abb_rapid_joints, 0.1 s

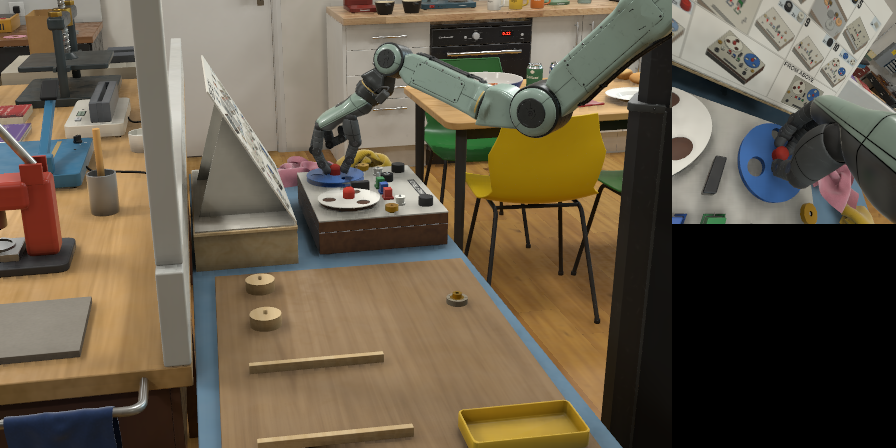R joints 99 37 71 16 -74 -25, 33 -718 110, 0 0 -100, 28 -96 0, 17, tips 20 40 148, 31 77 150, 8 76 149, -14 52 67. Torso joints 720. Base. Camera 1725 138 656, -84 -43 -34, -45 89 -2
MoveAbsJ [99.3,37.0,70.5,15.5,-73.6,-25.4], vmax, fine, tool0;
g_MoveTo 17.3;
Set_thumb [20.0,40.1,147.5];
Set_index [31.3,76.9,149.5];
Set_middle [8.4,76.1,149.3];
Set_ring [-13.6,52.1,67.0];
Set_torso [719.6];
Set_base [0.0,0.0,0.0];

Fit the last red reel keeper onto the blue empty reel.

MoveAbsJ [99.2,36.9,70.8,15.6,-73.7,-25.4], vmax, fine, tool0;
g_MoveTo 20.5;
Set_thumb [20.0,37.1,147.5];
Set_index [31.4,79.0,149.5];
Set_middle [8.2,77.2,148.3];
Set_ring [-13.6,52.2,67.1];
Set_base [-0.1,0.0,0.0];
